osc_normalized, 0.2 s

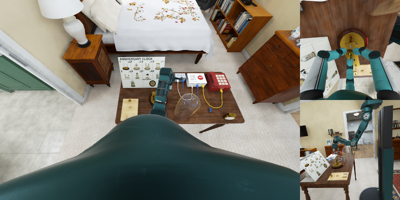R 558 -159 195, 0 1 -100, -80 60 1, 19, tips 0 -19 152, 15 9 152, -15 9 152. Base. Head -3 62. Camera 94 -4 877, 46 -2 -89, -5 -100 0

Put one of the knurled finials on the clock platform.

[0.004, -0.006, -0.008, -0.010, 0.007, 0.002, 0.93, 0.000, 0.000, 0.000, 0.000, 0.000, 0.000, 0.000, 0.000, 0.000, 0.000, 0.000, 0.000, 0.000, 0.000]
